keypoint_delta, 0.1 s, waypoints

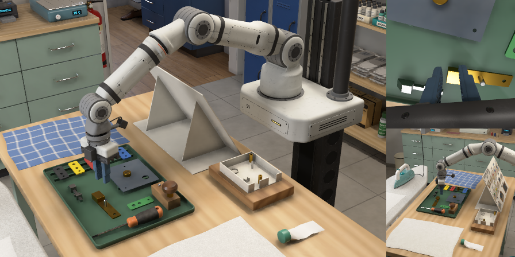R -283 869 1325, -1 100 -1, 77 1 -63, 22. Base. Camera 933, -1 47 88, 100 2 0

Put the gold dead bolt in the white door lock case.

R519509441504500502500499498 B501500500
